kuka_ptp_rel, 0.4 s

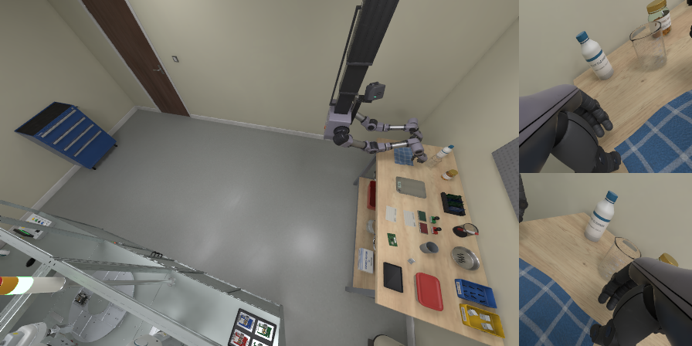R joints 58 -14 50 -5 -71 4, 749 -106 162, -1 9 -100, 99 11 1, 29, tips 15 25 124, 22 69 125, 5 69 126, -11 40 66, -27 38 59. L joints 59 -13 48 -5 -71 5, 754 108 163, 0 -9 -100, -99 10 0, 29, tips 15 -25 124, 22 -69 125, 5 -69 125, -13 -69 122, -33 -70 109. Torso joints 413. Base. Camera -222 -1352 1594, -23 48 -85, 96 28 -11

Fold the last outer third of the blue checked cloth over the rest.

R: PTP_REL {A1 -0.58, A2 0.34, A3 -6.46, A4 -0.71, A5 6.95, A6 0.71}
R: GRIP(29.0)
L: PTP_REL {A1 0.60, A2 -0.08, A3 -9.08, A4 -0.04, A5 8.43, A6 0.47}
